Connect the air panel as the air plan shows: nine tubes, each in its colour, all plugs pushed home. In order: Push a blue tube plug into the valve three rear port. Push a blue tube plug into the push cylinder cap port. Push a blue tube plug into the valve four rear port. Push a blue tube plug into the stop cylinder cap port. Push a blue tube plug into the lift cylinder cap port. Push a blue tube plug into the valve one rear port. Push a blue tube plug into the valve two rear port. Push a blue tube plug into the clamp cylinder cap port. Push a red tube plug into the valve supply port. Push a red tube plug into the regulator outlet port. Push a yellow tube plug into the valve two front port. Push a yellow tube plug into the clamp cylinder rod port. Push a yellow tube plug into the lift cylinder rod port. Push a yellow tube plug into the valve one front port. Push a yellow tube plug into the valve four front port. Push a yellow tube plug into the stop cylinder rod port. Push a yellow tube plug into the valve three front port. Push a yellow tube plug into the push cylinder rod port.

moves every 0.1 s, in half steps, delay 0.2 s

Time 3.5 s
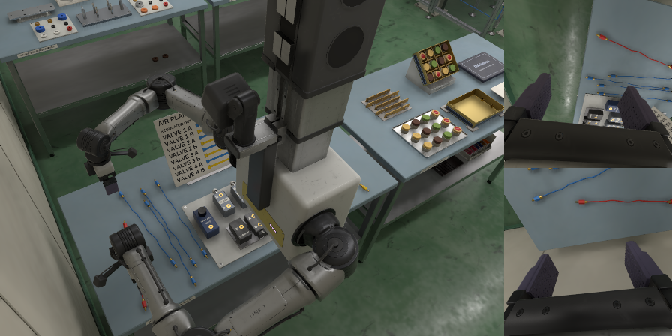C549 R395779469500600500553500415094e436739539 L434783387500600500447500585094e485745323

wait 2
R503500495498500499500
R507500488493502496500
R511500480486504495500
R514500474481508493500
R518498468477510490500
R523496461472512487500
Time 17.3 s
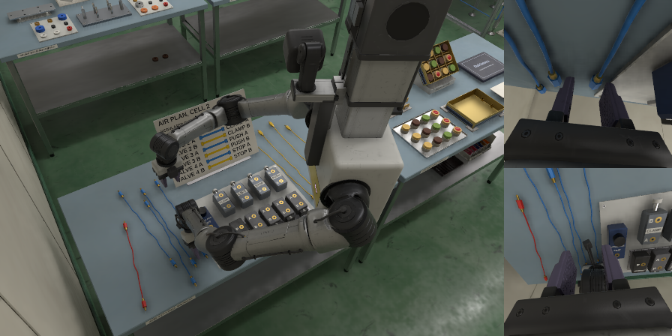C549 R441802490500600501582500557038e496767549 L472852444530585456583500556037e496772404

hold
hold
hold
hold
hold
hold
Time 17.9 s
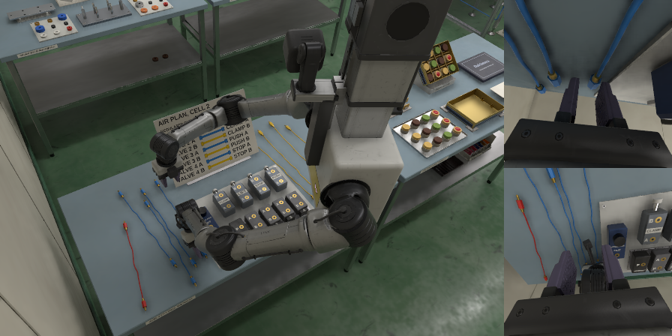C549 R441802490500600501582500557038e496767549 L472852444530585456583500556022e496772404

hold
L500504500
L500510500
L502510499500500500482
L502506499
hold
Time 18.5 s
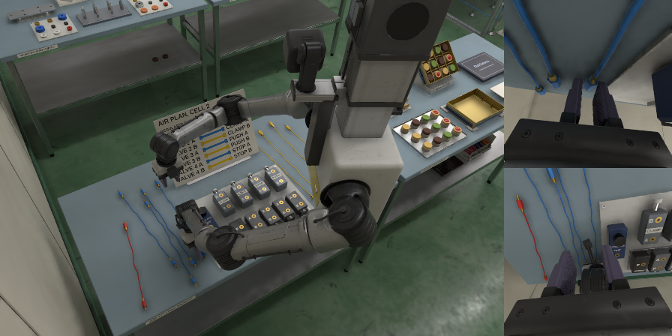C549 R441802490500600501582500557038e496767549 L472853444530585456583500556018e496772405

hold
hold
hold
hold
hold
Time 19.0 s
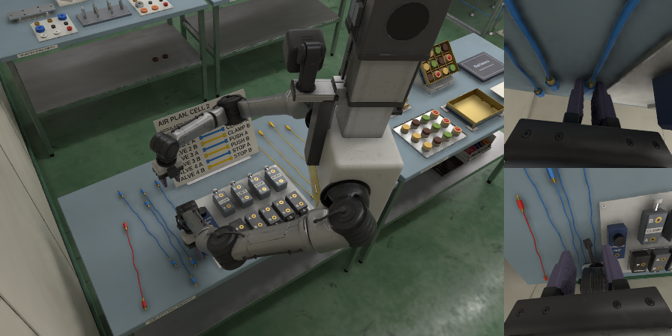C549 R441802490500600501582500557038e496767549 L473854444530585456583500556014e497773405

R487514522510500508500 L507492488
R473530545521500515500 L514486476
R465536555526500518500 L515490471
R462538560528500519500 L514496476
R463542564530500521500 L513498480
R465546561530500521500 L513500480
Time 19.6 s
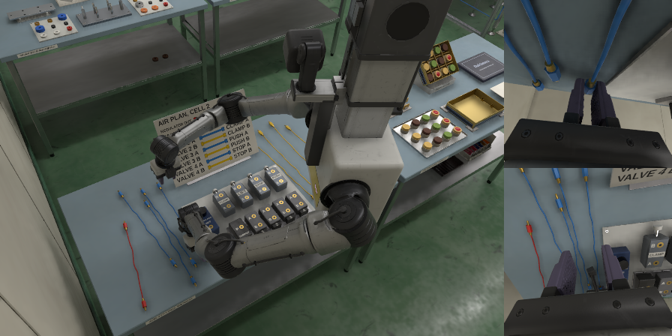C549 R435809499489598516582500557038e496766551 L475852439529585456583500556014e496772398

R468554552528502519500 L512500482
R473560545526502518500 L509500485
R480566534523500517500 L508500490
R484570527520500513500 L506502490
R490574517518500512500
